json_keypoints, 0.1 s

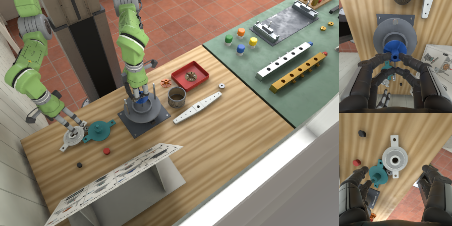R 415 -291 100, 11 9 -99, -90 -40 -14, 119, tips 19 -67 147, 18 67 147, -18 67 147, -18 -67 147. L 516 -21 171, 0 -10 -100, 100 0 0, 11, tips 18 12 147, 18 -15 147, -18 -6 143, -18 6 143. Base. Camera 1019 -218 901, -43 30 -85, 58 82 0
{"right": {"points": [401.9, -302.2, 219.1, 478.1, -263.1, 110.1, 352.7, -318.8, 90.6], "thumb": [18.6, -67.5, 146.7], "index": [18.4, 67.1, 146.8], "middle": [-18.4, 67.2, 147.0], "ring": [-18.4, -67.2, 146.8]}, "left": {"points": [516.0, -8.8, 290.4, 531.6, -20.7, 171.0, 500.4, -20.6, 171.0], "thumb": [18.1, 12.1, 146.6], "index": [18.4, -15.1, 146.6], "middle": [-18.4, -5.6, 143.3], "ring": [-18.4, 6.1, 143.3]}, "base": [0.0, 0.0, 0.000]}

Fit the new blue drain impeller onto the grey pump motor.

{"right": {"points": [401.9, -302.2, 219.0, 478.0, -263.2, 110.1, 352.8, -318.9, 90.6], "thumb": [18.6, -67.4, 146.8], "index": [18.4, 67.5, 146.7], "ring": [-18.4, -67.5, 146.7]}, "left": {"points": [516.2, -8.5, 285.5, 526.2, -20.4, 166.1, 506.2, -20.3, 166.1], "thumb": [18.1, 0.8, 141.8], "index": [18.4, 3.9, 138.6], "middle": [-18.4, 2.5, 139.1], "ring": [-18.4, -2.1, 139.1]}, "base": [-0.1, 0.0, 0.000]}
